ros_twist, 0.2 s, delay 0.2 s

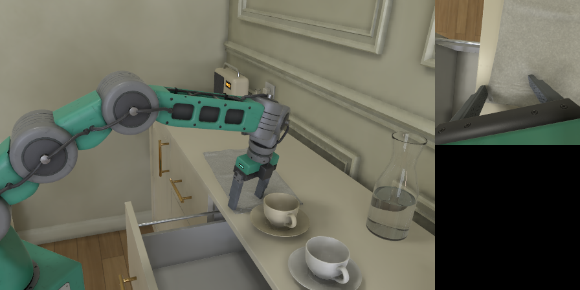R 579 -315 876, 9 20 -98, 90 -44 0, 89. Camera -287 -602 1418, 84 37 -39, 42 -91 4

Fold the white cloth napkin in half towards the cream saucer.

twist: {linear: {x: -0.008, y: 0.004, z: 0.000}, angular: {x: 0.02, y: -0.04, z: 0.00}}
gripper: {position: 0.093}
